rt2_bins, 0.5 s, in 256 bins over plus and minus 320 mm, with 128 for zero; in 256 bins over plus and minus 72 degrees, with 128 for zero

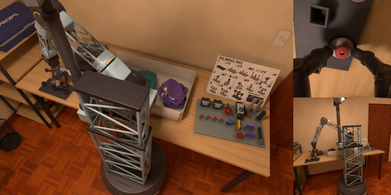R 197 657 47, 0 0 -100, 99 15 0, 34, tips 0 -30 176, 30 122 159, 0 28 177, -30 122 160. Base. Camera -507 -310 1181, 57 22 -79, 36 -93 0

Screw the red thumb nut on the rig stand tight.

0 128 129 128 129 128 196 198 128 128 128 128 128 128 128 128 128 128 128 128 128 128 128
